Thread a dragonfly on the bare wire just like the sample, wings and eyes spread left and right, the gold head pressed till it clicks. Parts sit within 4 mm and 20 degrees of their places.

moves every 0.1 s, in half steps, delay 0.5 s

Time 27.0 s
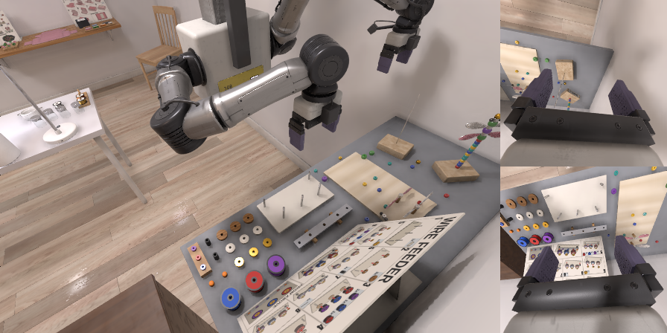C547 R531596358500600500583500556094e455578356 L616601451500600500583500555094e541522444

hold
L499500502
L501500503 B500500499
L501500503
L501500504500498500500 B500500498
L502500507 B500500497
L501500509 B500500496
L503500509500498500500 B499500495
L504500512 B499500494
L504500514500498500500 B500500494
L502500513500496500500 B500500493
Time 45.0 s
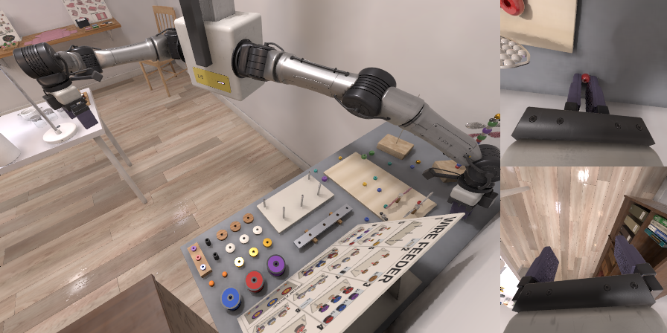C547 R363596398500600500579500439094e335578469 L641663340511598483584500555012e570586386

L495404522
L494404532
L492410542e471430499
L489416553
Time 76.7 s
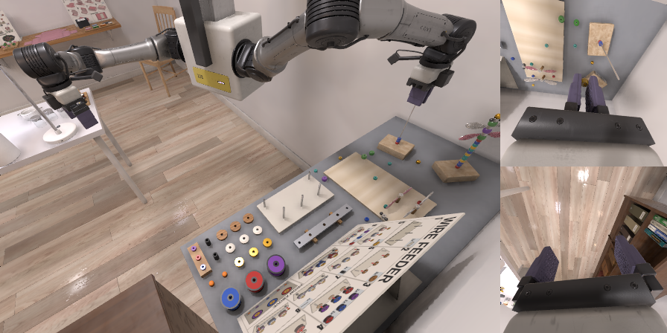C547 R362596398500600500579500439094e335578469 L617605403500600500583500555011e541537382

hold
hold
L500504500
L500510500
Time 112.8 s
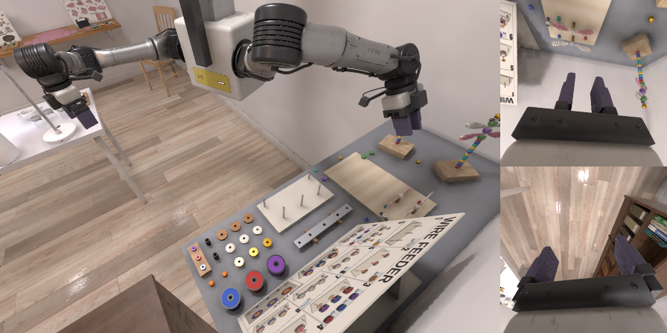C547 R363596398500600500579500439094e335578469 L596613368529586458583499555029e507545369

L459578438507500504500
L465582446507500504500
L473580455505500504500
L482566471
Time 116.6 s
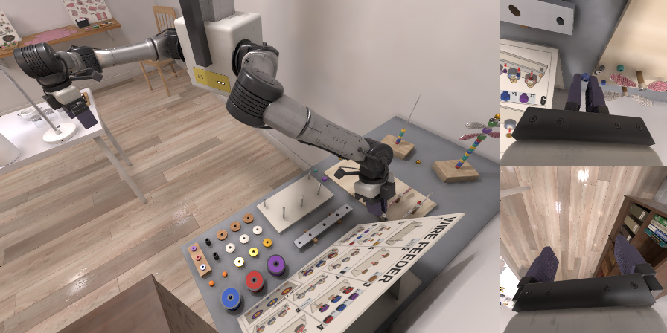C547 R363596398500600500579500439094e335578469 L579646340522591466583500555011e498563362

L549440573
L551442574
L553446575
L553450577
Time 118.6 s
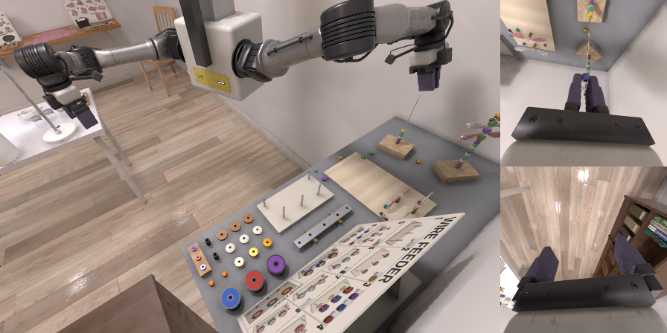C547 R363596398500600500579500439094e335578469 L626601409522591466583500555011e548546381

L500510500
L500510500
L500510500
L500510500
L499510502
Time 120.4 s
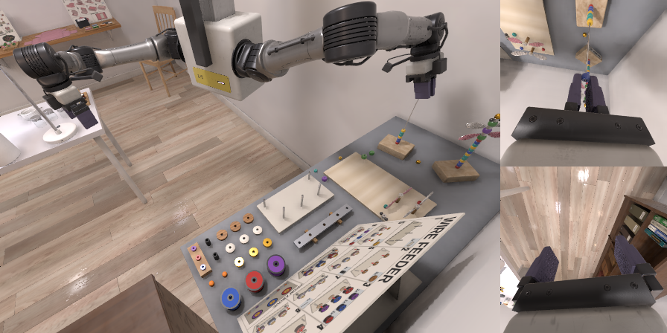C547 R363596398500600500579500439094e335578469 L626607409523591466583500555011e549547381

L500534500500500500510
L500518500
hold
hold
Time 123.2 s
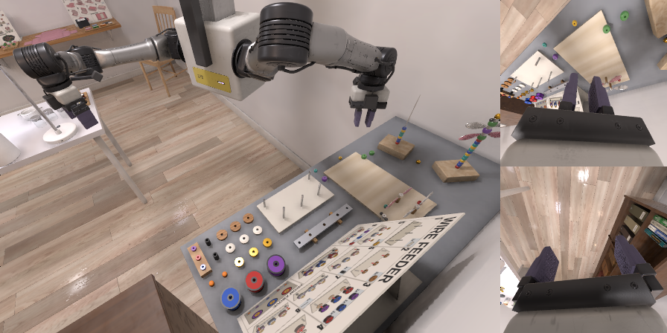C547 R363596398500600500579500439094e335578469 L577621397496598480597499476021e514543371

L448548487508536494500
L449550487506534494500
L451552490506534494500e455524496
L459554491506534494500
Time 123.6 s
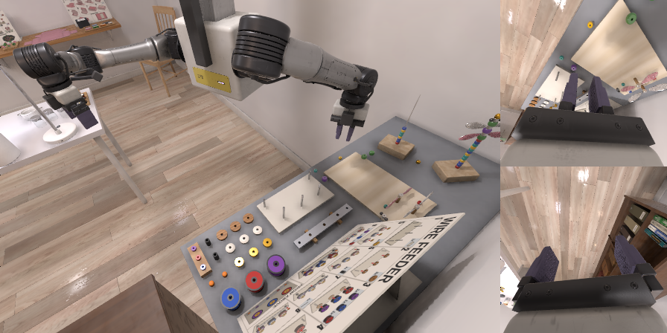C547 R362596398500600500579500439094e335578469 L562632394494599490585500448021e500547368

L467556491506532494500
L477552494503520497500
L486542497501508498500
L496522499
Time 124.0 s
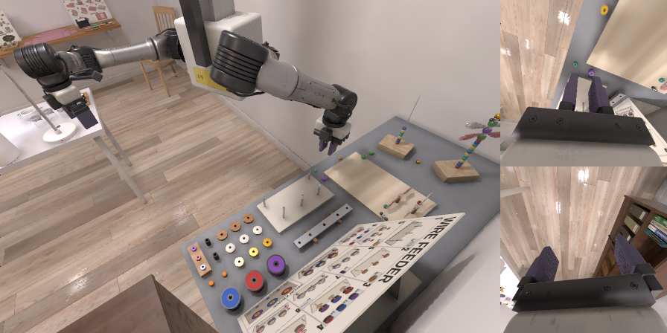C547 R362596398500600500579500439094e335578469 L552642392496600496570500429021e491551367

hold
L501500498
hold
L500502500
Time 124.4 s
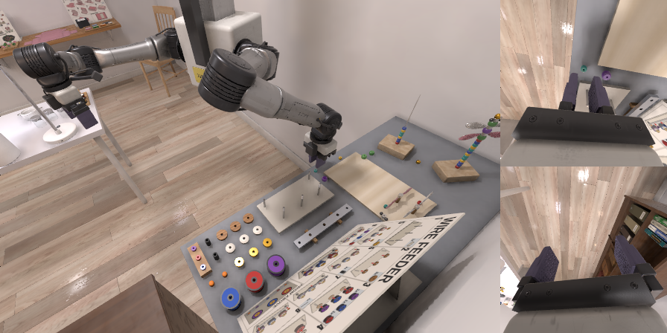C547 R362596398500600500579500439094e335578469 L545655390500600500555500417021e484561365

L500514500
L500526500
L500530500
L502526501
L500522500
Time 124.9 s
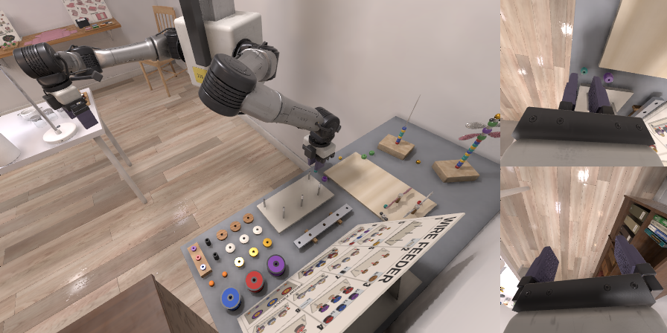C547 R363596398500600500579500439094e335578469 L545655390500600500555500417021e484561365

L500518500
L500512500
hold
hold
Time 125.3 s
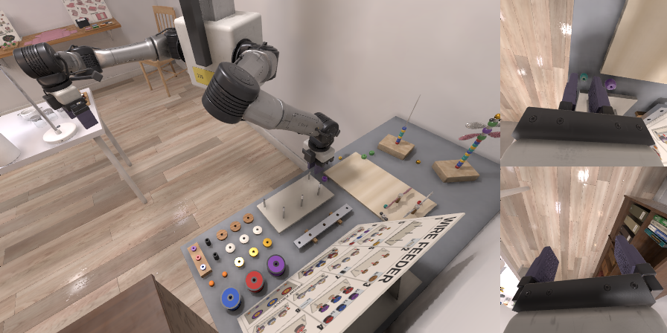C547 R363596398500600500579500439094e335578469 L545661390500600500555500417021e485565363

L500500500500500500488
hold
hold
hold
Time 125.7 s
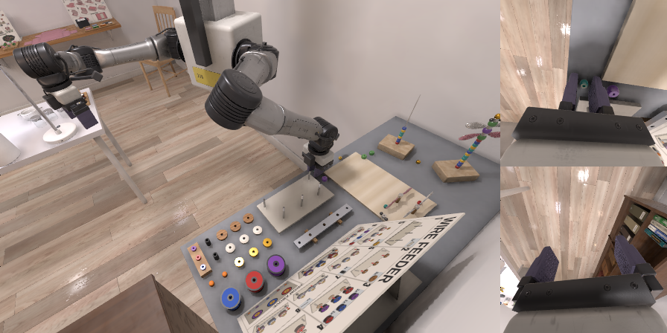C547 R363596398500600500579500439094e335578469 L545664390500600500555500417021e486569362

hold
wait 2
L500500500500500500497
hold
hold
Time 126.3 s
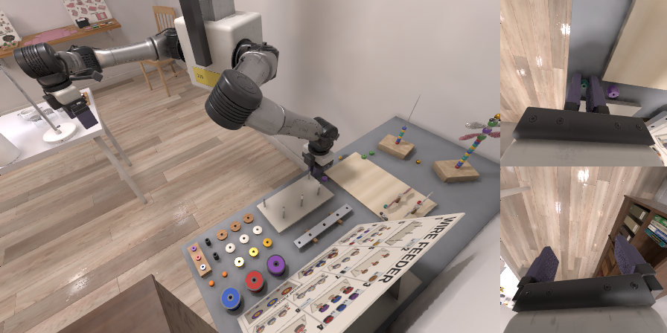C547 R363596398500600500579500439094e335578469 L545664390500600500555500417012e486569362

L500480500
L504458501500498500500e499460510
L514440503500488500500
L527430507500476500500
L539430511500468500500
L546434513500464500500
L551438513500462500500
L554442514500462500500
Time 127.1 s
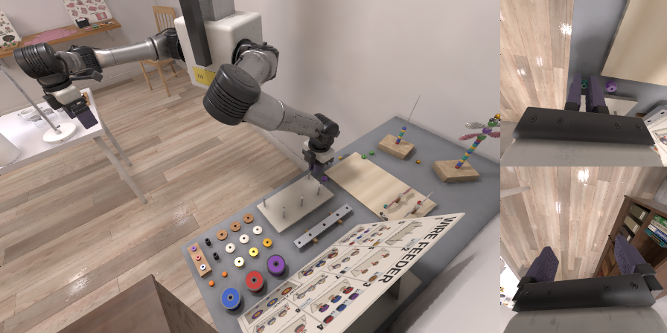C547 R362596398500600500579500439094e335578469 L546658390500600500557500418012e486561364

L558444515500462500500
L560446516500462500500
L560450516500462500500
L562452516500462500500
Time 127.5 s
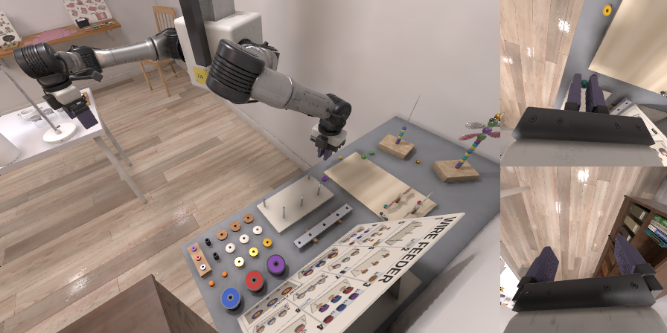C547 R363596398500600500579500439094e335578469 L553644392500600500573500431012e490554366

L564452517500462500500
L563454519500462500500
L565456520500462500500
L566458518500464500500
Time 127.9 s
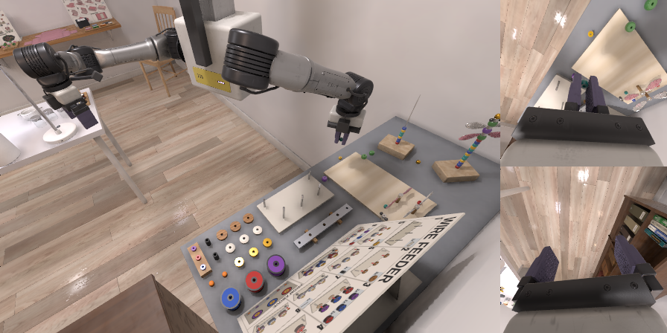C547 R363596398500600500579500439094e335578469 L566632395500600500589500455012e498550367

L568460518500464500500
L570462519500462500500
L570464519501462498500
L570466519501464498500
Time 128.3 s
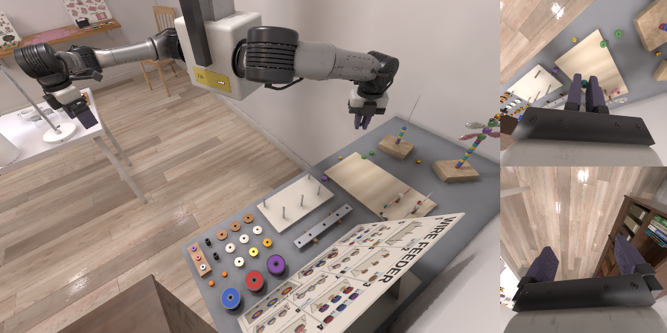C547 R363596398500600500579500439094e335578469 L580621399500600500599500483012e509549367

L571468520500464500500
L571472520500462500500
L571476520500464500500
L570482519500468500500
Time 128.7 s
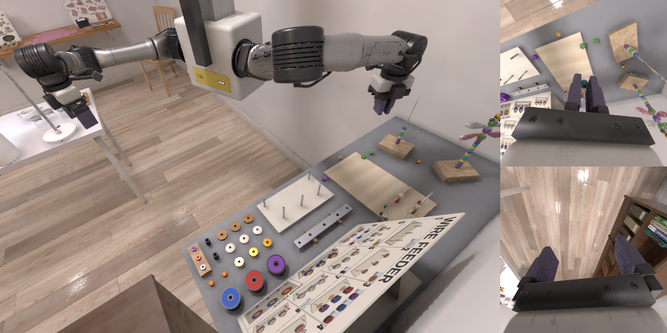C547 R363596398500600500579500439094e335578469 L597611404500600500599500516012e526552369

L560492516500478500500
L544502513499490497500
L523506506
L506502502500500500500
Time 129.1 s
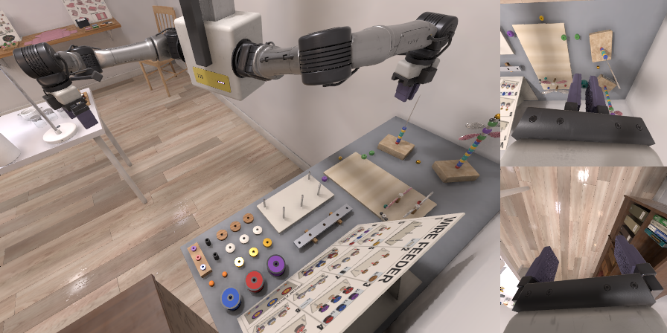C547 R363596398500600500579500439094e335578469 L610604408500600500592500540012e537554371

L500500500
hold
hold
L500504500
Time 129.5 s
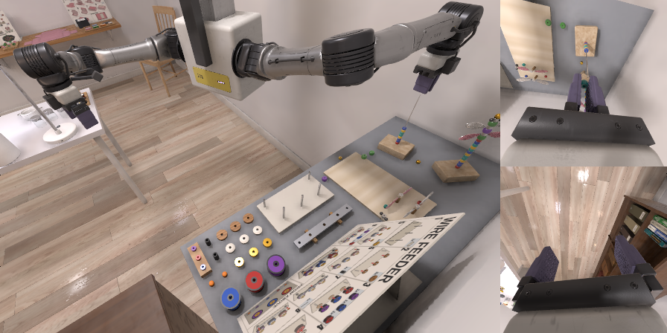C547 R363596398500600500579500439094e335578469 L623602411500600500584500555012e550558376

L500508500
L500508500
L500508500
L500510500
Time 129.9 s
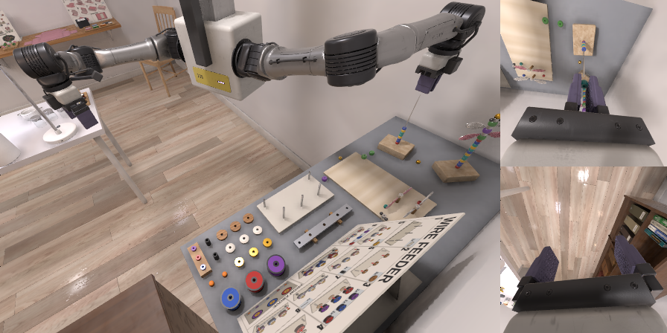C547 R363596398500600500579500439094e335578469 L624603411500600500584500555012e551558376

L500510500
L501510498
L501510498
L500510500
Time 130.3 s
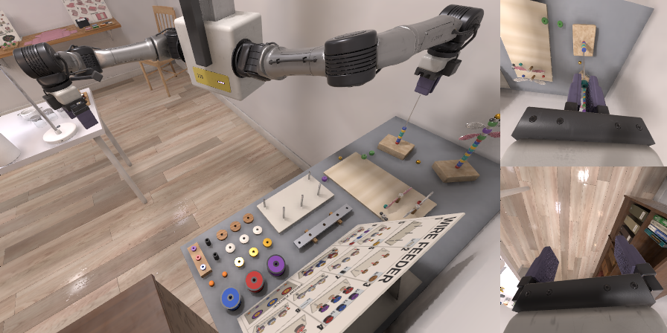C547 R363596398500600500579500439094e335578469 L624604411500600500584500555012e551558376

L500510500
L500510500
L500510500
hold
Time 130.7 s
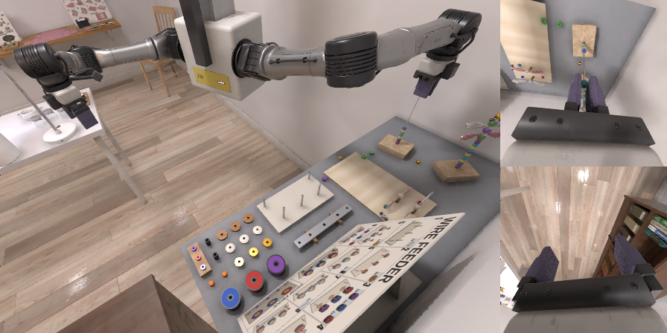C547 R363596398500600500579500439094e335578469 L624606411500600500584500555012e551559376

hold
hold
L500512500
L500526500
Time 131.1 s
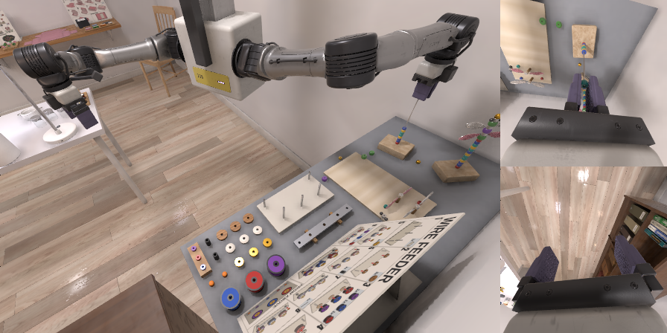C547 R363596398500600500579500439094e335578469 L624609411500600500584500555012e551559376

L500538500
L500546500
L500540500
L500528500500500500517
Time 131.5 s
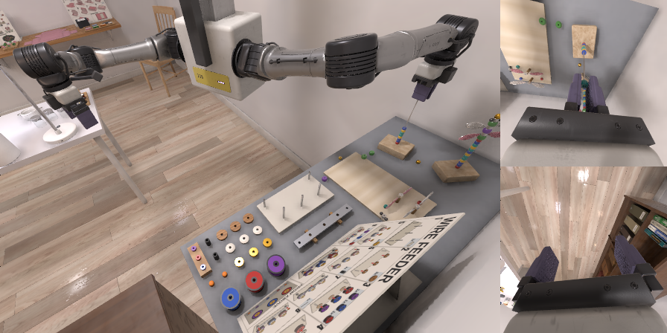C547 R363596398500600500579500439094e335578469 L624609411500600500584500555012e551559376

L500516500
hold
hold
hold
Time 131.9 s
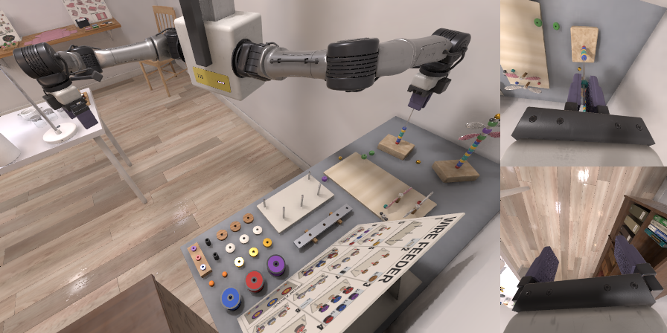C547 R363596398500600500579500439094e335578469 L624619411500600500584500555012e552561376

hold
L500496500
L500480500
L501460498
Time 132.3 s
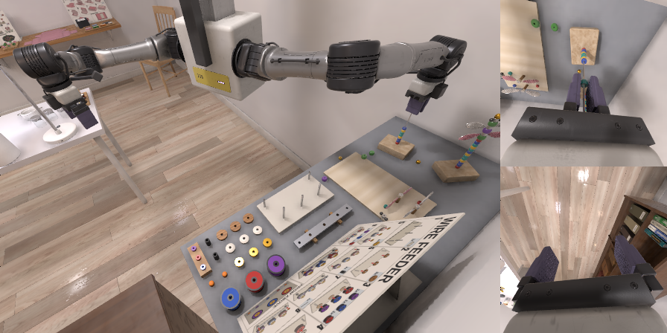C547 R363596398500600500579500439094e335578469 L624621411500600500584500555018e552562376

L501436498
L494422500
L466432499
L434456495
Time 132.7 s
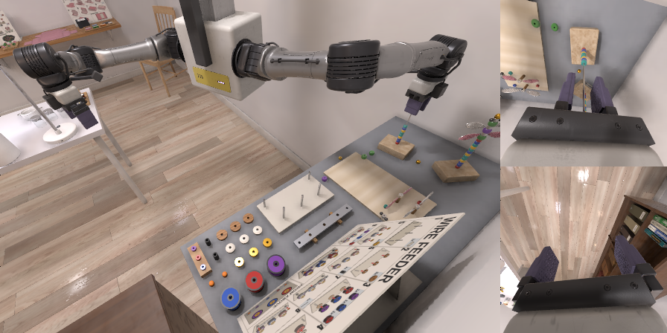C547 R363596398500600500579500439094e335578469 L624620411500600500583500555029e552562376

L412492492500500500500
L406526492e418482473
L407548494
L411562494
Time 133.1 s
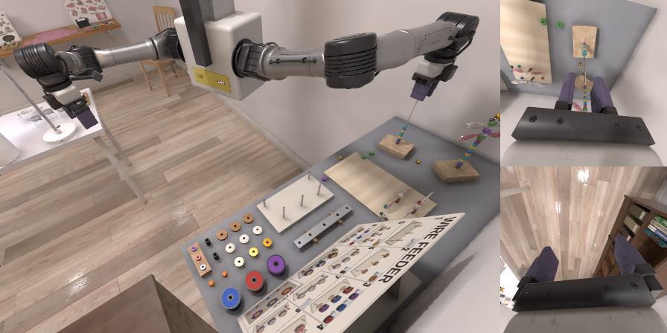C547 R363596398500600500579500439094e335578469 L623606411500600500584500555029e550559376

L420570494
L425574496
L430580496
L434584495
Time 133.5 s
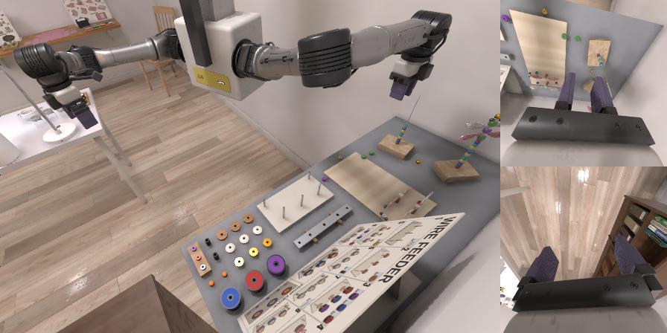C547 R363596398500600500579500439094e335578469 L604606410500600500584500555029e535554371

L441586495
L446588497
L454588497
L465586497
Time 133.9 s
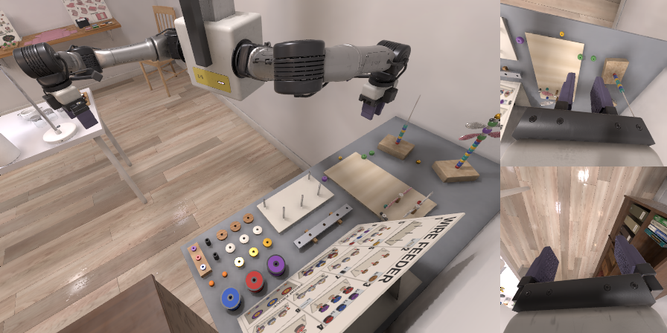C547 R363596398500600500579500439094e335578469 L587622409500600500583500555029e521555366

L477570499
L487548500
L496522499
L501506498
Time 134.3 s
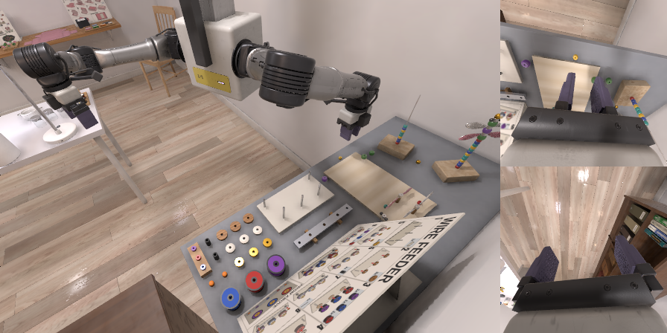C547 R363596398500600500579500439094e335578469 L574642408500600500584500555029e515559364

hold
L500500500
L500502500
L500514500
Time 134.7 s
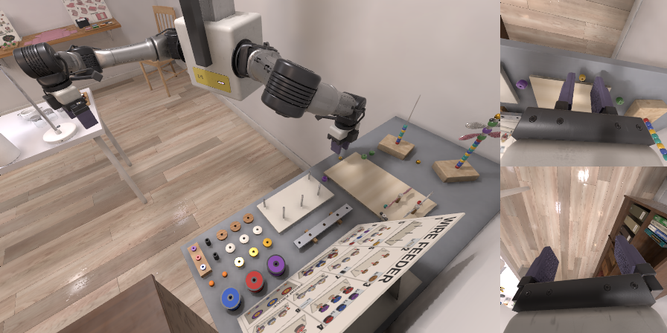C547 R363596398500600500579500439094e335578469 L570655407500600500583500555029e517565362

L500526500
L499530502
L499528502
L500522500
L500518500
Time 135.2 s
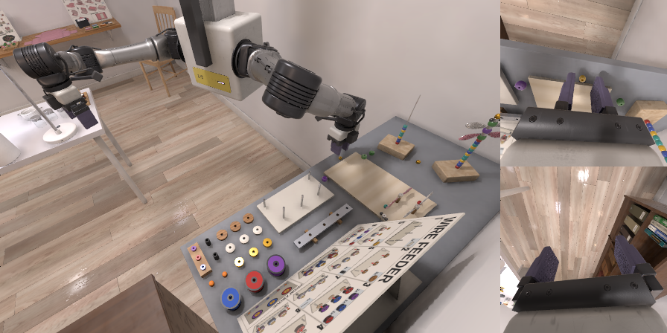C547 R363596398500600500579500439094e335578469 L570656407500600500583500555029e517565362

hold
L500502500
hold
L500500500500500500480
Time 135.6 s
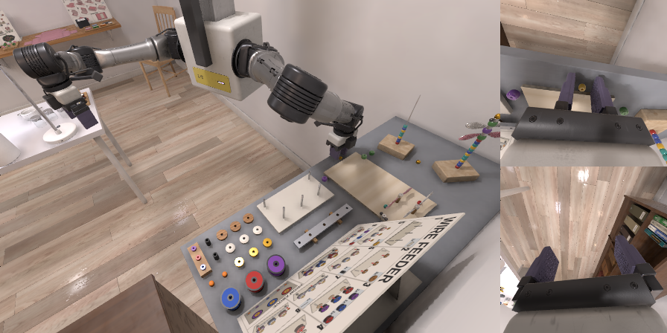C547 R363596398500600500579500439094e335578469 L570662407500600500583500555029e520568362

hold
hold
hold
hold
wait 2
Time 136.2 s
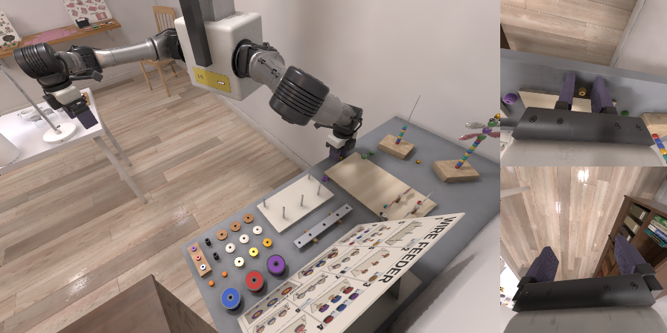C547 R363596398500600500579500439094e335578469 L569664407500600500584500555029e522570362

hold
hold
hold
L500482500
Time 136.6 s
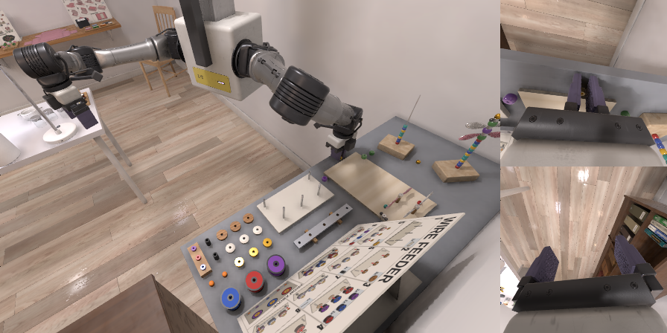C547 R363596398500600500579500439094e335578469 L570664407500600500583500555012e522570362

L503460499
L511438499
L522420503
L536412506
L546410507
L554412509
L558418509
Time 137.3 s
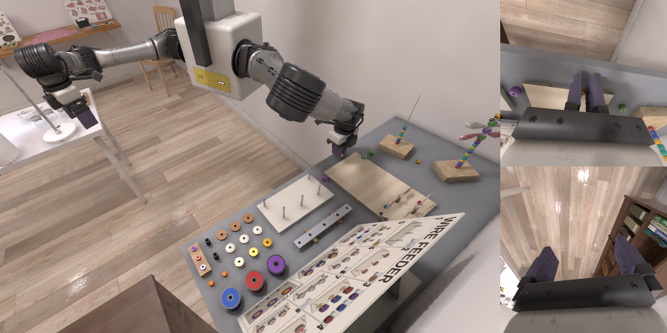C547 R362596398500600500579500439094e335578469 L570658407500600500584500555012e520567362

L563420508
L566422509
L572426511
L576430513
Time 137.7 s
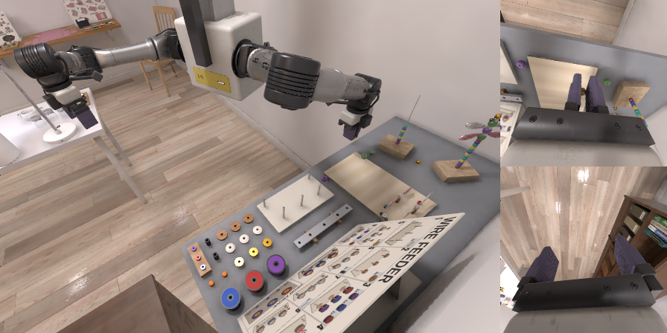C547 R363596398500600500579500439094e335578469 L578639409500600500584500555012e517561364

L578434511
L580438512
L582446513
L580458512
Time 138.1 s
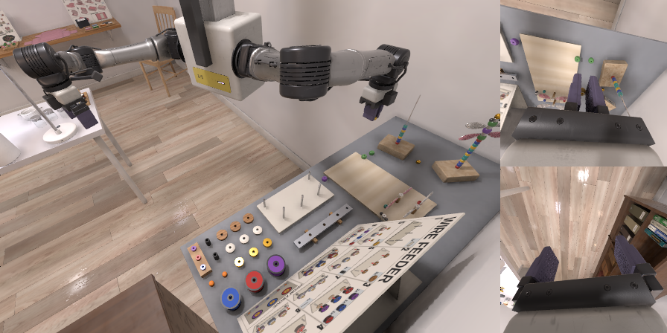C547 R362596398500600500579500439094e335578469 L592621411500600500584500555012e524558366

L565480509
L544498506
L522504503
hold
